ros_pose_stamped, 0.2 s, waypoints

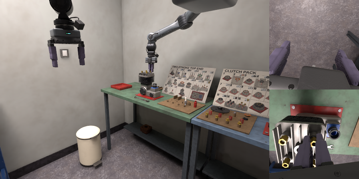R 553 -349 231, 0 0 -100, -97 -22 0, 12. L 325 458 361, 0 0 -100, 0 -100 0, 94. Base. Camera -265 686 403, 68 -68 -25, -71 -70 -1
right_pose: {position: {x: 0.5529, y: -0.3494, z: 0.2313}, orientation: {x: 0.782, y: -0.624, z: 0.002, w: 0.001}}
right_gripper: {position: 0.0122}
left_pose: {position: {x: 0.3248, y: 0.4577, z: 0.3611}, orientation: {x: 1.000, y: 0.000, z: 0.000, w: 0.000}}
left_gripper: {position: 0.0940}
base: {forward: 0.0000, left: 0.0000, turn_left: 0.000}

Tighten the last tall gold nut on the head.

right_pose: {position: {x: 0.5535, y: -0.3485, z: 0.2313}, orientation: {x: 0.608, y: -0.794, z: 0.001, w: 0.001}}
right_gripper: {position: 0.0002}
left_pose: {position: {x: 0.3250, y: 0.4578, z: 0.3612}, orientation: {x: 1.000, y: 0.000, z: 0.000, w: 0.000}}
